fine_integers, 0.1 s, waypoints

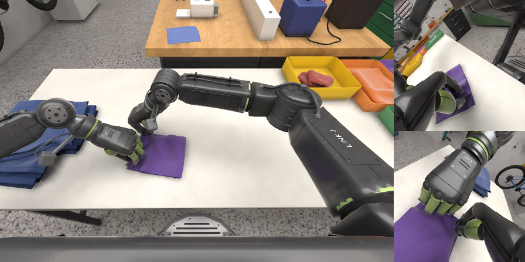R 411 167 36, -1 -7 -100, 12 99 -7, 0, tips 15 43 126, 21 53 126, 4 52 126, -13 47 122, -28 50 109. L 316 204 33, 0 -5 -100, 11 99 -5, 0, tips 16 -42 123, 21 -58 126, 4 -56 125, -13 -53 123, -28 -55 110. Base. Head 0 55. Camera 94 2 509, 57 0 -82, 0 -100 0
41145,16658,3644,-1898,-31298,1091,0,1478,4303,12555,2061,5329,12645,390,5243,12615,-1270,4731,12171,-2798,4988,10932,31644,20355,3340,1731,31348,-864,0,1644,-4218,12258,2149,-5758,12557,417,-5644,12499,-1300,-5270,12263,-2755,-5451,10956,0,0,0,-12,9614

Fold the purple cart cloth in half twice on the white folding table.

41260,16983,3531,-1904,-31338,815,292,1479,3849,12456,2119,5727,12594,382,5643,12514,-1270,5593,12171,-2792,5690,10925,31630,20872,3326,1652,31381,-525,877,1542,-3315,12410,2096,-6118,12507,417,-6151,12498,-1252,-6101,12161,-2764,-6141,10912,-23,-5,-1,-89,9607
